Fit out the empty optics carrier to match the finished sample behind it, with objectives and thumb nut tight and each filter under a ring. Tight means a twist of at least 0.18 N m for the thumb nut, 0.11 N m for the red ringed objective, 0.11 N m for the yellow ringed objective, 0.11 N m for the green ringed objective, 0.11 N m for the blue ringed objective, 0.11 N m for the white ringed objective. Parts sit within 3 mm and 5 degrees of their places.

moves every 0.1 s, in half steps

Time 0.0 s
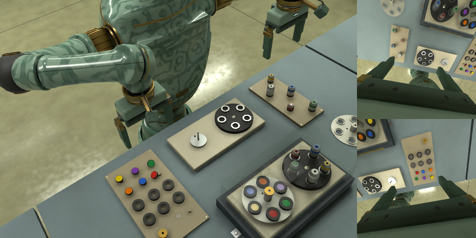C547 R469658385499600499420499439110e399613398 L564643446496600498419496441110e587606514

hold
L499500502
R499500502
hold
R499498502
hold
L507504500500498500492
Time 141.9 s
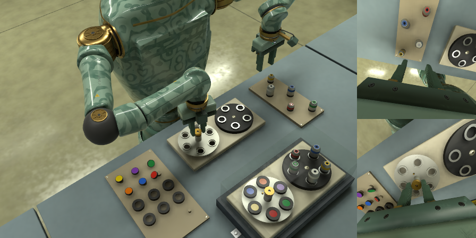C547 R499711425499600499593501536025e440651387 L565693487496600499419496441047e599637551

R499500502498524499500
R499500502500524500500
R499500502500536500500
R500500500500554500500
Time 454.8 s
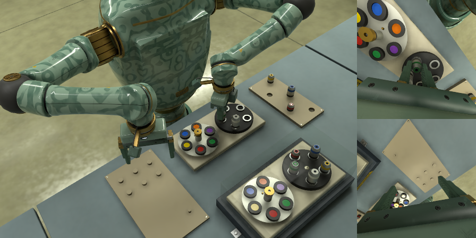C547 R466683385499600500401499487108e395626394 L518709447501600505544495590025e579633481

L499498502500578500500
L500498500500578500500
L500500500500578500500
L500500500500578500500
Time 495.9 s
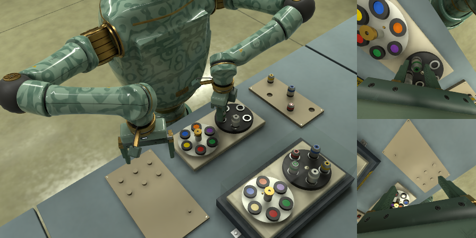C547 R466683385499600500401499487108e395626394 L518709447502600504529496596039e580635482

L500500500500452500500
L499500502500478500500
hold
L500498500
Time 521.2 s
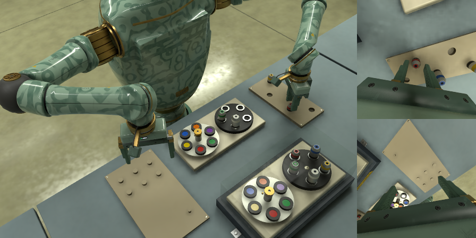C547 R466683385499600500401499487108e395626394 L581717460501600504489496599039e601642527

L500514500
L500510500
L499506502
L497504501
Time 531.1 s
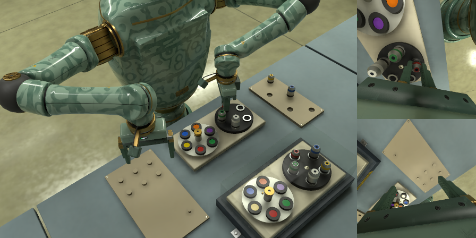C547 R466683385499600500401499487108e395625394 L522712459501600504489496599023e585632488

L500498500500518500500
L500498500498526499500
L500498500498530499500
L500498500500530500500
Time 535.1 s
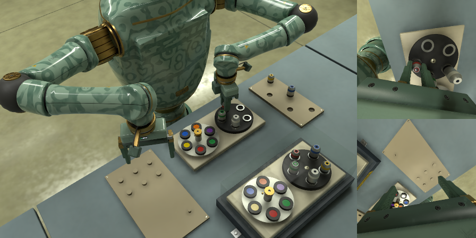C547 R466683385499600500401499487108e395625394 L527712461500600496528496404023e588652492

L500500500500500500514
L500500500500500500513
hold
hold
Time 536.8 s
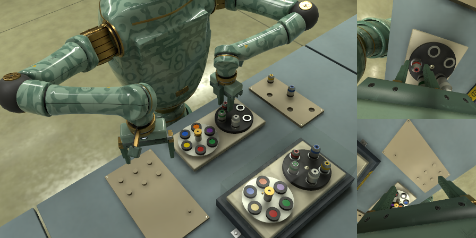C547 R466683385499600500401499487108e395625394 L526713462502600497568496427036e588648492

L500498500500440500500
L499500502500440500500
L499500502500438500500
L499498502500438500500
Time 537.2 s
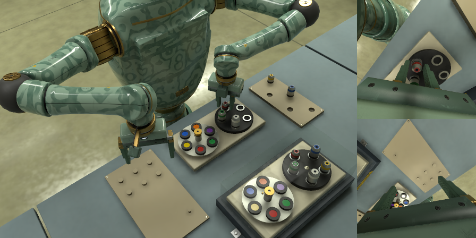C547 R466683385499600500401499487108e395625394 L525713462503600498594496466036e588645491

L501498503500440500500
L502498501500440500500
L500500500500438500500
L500500500500438500500
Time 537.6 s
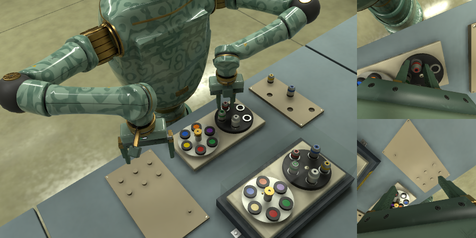C547 R466683385499600500401499487108e395625394 L524713462504600500599496511036e587642490

L500498500498440499500
L499500502500440500500
L499500502500438500500
L500498500500438500500
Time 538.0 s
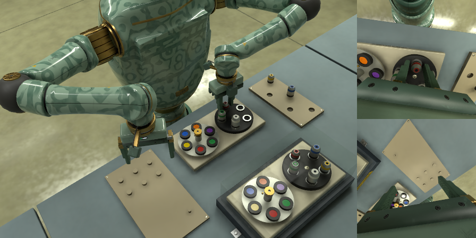C547 R466683385499600500401499487108e395625394 L523713462503600501584496555036e587639490

L500498500500440500500
L500498500500440500500
L499500502500440500500
L499500502500438500500
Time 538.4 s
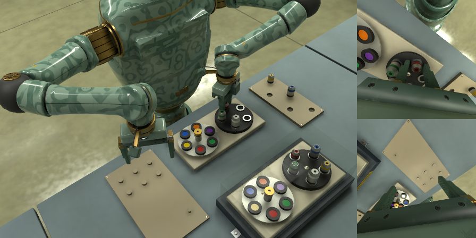C547 R466683385499600500401499487108e395625394 L522713460503600503551496586036e586635489

L500498500500438500500
L500498500500440500500
L500500500500440500500
L500500500500438500500
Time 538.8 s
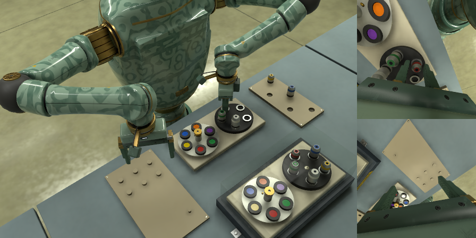C547 R466683385499600500401499487108e395625394 L522712459501600503506497600036e585632488

L499500502500438500500
L499498502500452500500
L499498502500476500500
hold
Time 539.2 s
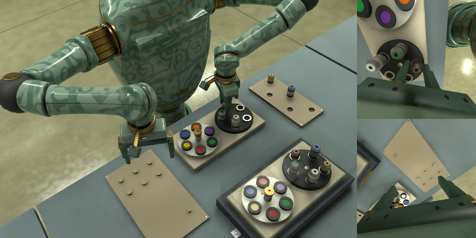C547 R466683385499600500401499487108e395625394 L522712458500600503472497596036e584630488

L500500500
hold
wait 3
L500498500500500500493
hold
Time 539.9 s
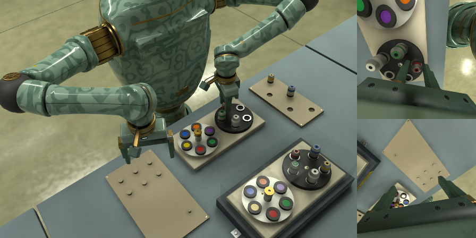C547 R466683385499600500401499487108e395625394 L522712458500600504472497596036e584630488

hold
L499500502500500500493
hold
L500500500500500500493
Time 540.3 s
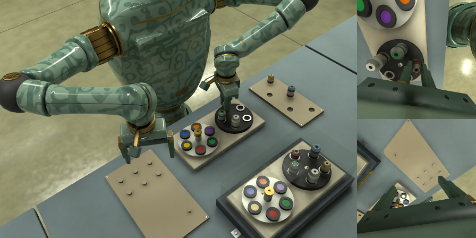C547 R466683385499600500401499487108e395625394 L522712458500600504472496596023e584630488

hold
hold
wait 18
L500500500500514500500
L500500500500546500500
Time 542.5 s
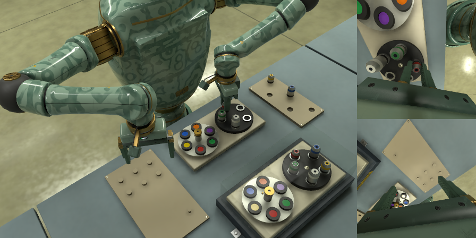C547 R466683385499600500401499487108e395625394 L522712458500600504481496598023e584630488

L500500500500570500500
L500500500500578500500
L502500501500580500500
L502500501500578500500
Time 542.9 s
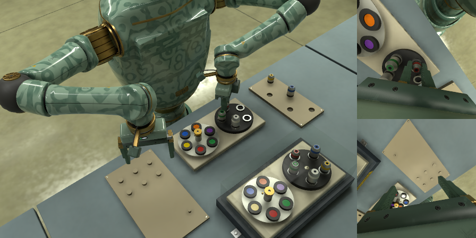C547 R466683385499600500401499487108e395625394 L522712460502600503539496592023e585634489

L501498503500578500500
L499498502500580500500
L499498502500580500500
L499498502500578500500
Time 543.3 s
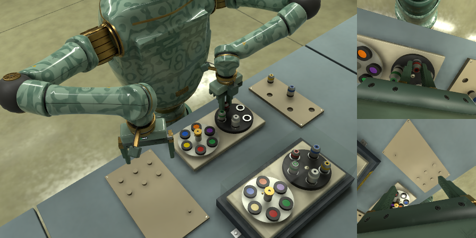C547 R466683385499600500401499487108e395625394 L523712462504600501584496554023e586637489

L501498503500578500500
L501498503500578500500
L502498501500580500500
L500498500500580500500
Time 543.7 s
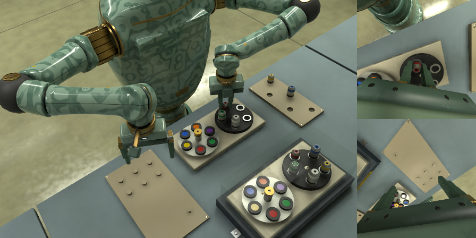C547 R466683385499600500401499487108e395625394 L524712462504600499600496497023e588641490

L500498500500578500500
L500498500500578500500
L500498500500578500500
L500498500500580500500
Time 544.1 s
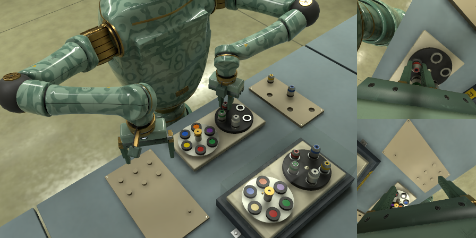C547 R466683385499600500401499487108e395625394 L526712462502600497582496442023e588645491

L500498500500580500500
L499498502500578500500
L499498502500578500500
L499498502500564500500
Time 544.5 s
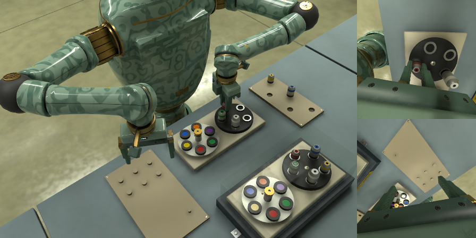C547 R466683385499600500401499487108e395625394 L527712461501600496536496407023e588649492

L499498502500534500500
hold
hold
L499500502500500500514
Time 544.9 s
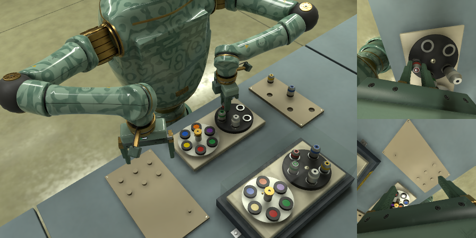C547 R466683385499600500401499487108e395625394 L527712461500600496527496404023e588650492

hold
hold
L500498500
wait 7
L499500502500488500500
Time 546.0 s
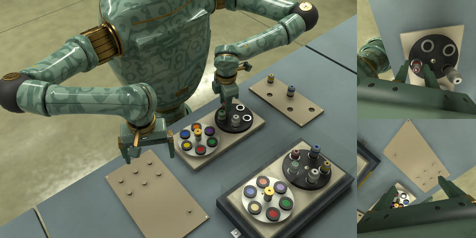C547 R466683385499600500401499487108e395625394 L527712461500600496527496404037e588650492

L499500502500464500500
L500500500500446500500
L500498500500440500500
L499498502500438500500
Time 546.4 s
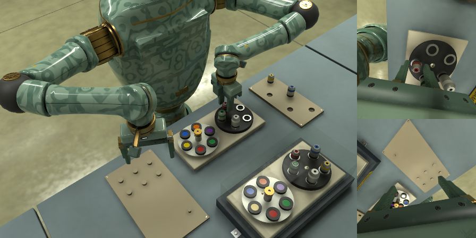C547 R466683385499600500401499487108e395625394 L526712462502600497559496419037e588648492

L499500502500438500500
L499500502500440500500
L498498499500440500500
L499498502500440500500
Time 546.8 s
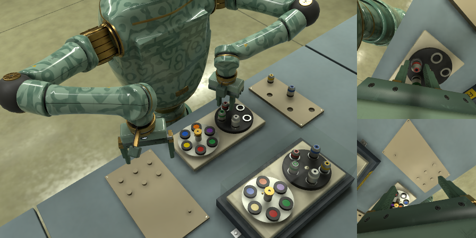C547 R466683385499600500401499487108e395625394 L525713462503600498589496454037e588645491

L499498502500438500500
L500500500500438500500
L500500500500438500500
L500498500498440499500
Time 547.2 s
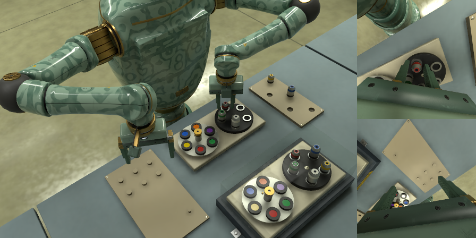C547 R466683385499600500401499487108e395625394 L524713462503600499600497499037e587641490

L499498502500440500500
L499500502500440500500
L500500500500438500500
L500500500500438500500
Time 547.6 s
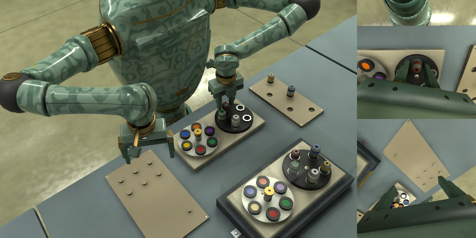C547 R466683385499600500401499487108e395625394 L523713462504600501590496544037e587638490

L500498500500440500500
L500498500500440500500
L501500503500438500500
L501498503500438500500
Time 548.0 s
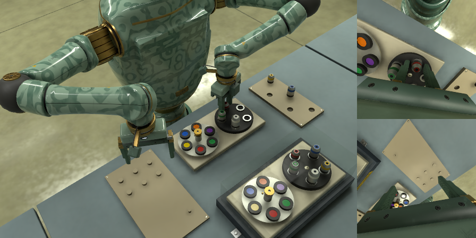C547 R466683385499600500401499487108e395625394 L522713461503600502560496580037e586635489

L499498502500440500500
L500500500500440500500
L500500500500440500500
L500498500500438500500
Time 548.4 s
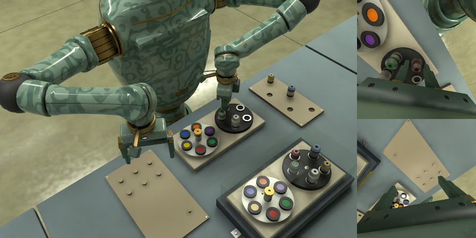C547 R466683385499600500401499487108e395625394 L522713459502600503518497598037e585632488

L499498502500438500500
L499498502500440500500
L498500499500452500500
L500500500500474500500
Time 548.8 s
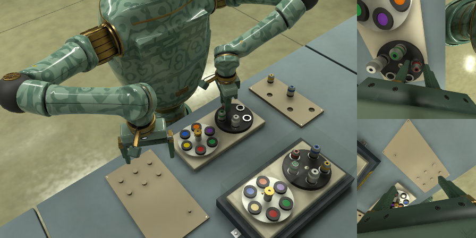C547 R466683385499600500401499487108e395625394 L522712458500600503476497597037e583628487

hold
hold
hold
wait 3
L500500500500500500493
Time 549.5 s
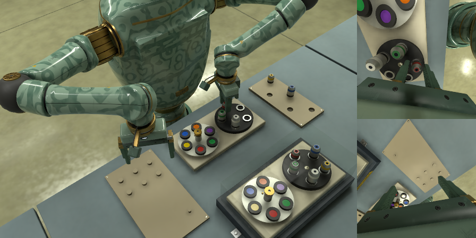C547 R466683385499600500401499487108e395625394 L522712458500600504472497596037e583628487

hold
L500498500500500500493
hold
L499498502498500499493
